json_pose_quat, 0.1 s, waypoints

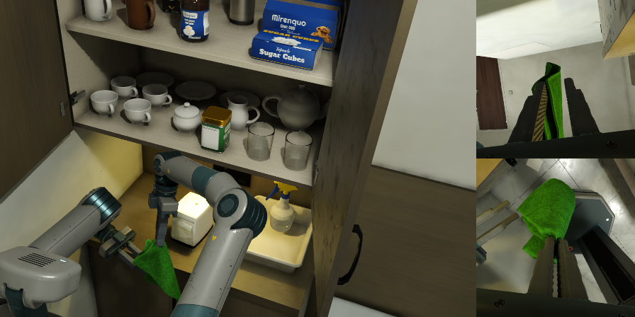R 551 -8 274, -23 2 -97, -74 -65 16, 6. L 600 69 64, -21 -93 -29, 97 -22 0, 26. Camera -364 -516 1313, 78 24 -57, 34 -94 7
{"right": {"position": [0.551, -0.008, 0.274], "rotation": [0.039, 0.901, -0.418, -0.109], "gripper": 0.006}, "left": {"position": [0.600, 0.069, 0.064], "rotation": [0.370, 0.629, 0.501, -0.465], "gripper": 0.026}}

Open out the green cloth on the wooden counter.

{"right": {"rotation": [0.039, 0.902, -0.416, -0.108], "gripper": 0.005}, "left": {"position": [0.596, 0.055, 0.061]}}
